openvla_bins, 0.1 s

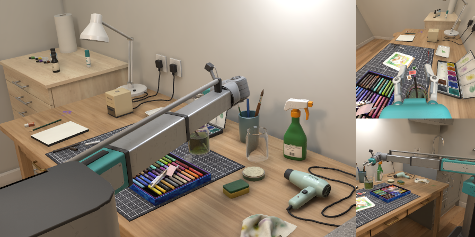R 54 -87 1768, -78 8 62, 56 -35 75, 36. Camera 826, -7 -92 -38

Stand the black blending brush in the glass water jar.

128 130 129 128 128 128 129
